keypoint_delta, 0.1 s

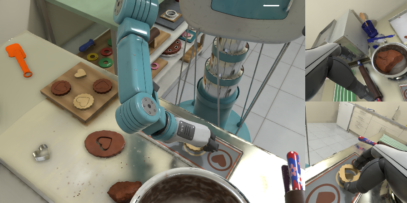R 126 602 396, 21 93 32, 95 -11 -31, 46, tips 15 14 124, 21 74 125, 4 76 126. L 224 233 295, 0 100 0, 21 0 98, 96, tips 15 12 123, 21 -106 124, 4 -106 125. Base. Camera 640, 2 75 66, 100 -3 0

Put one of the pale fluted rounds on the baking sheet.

R501505501513498494484502504t500511499i500496500m500492498 L500500500
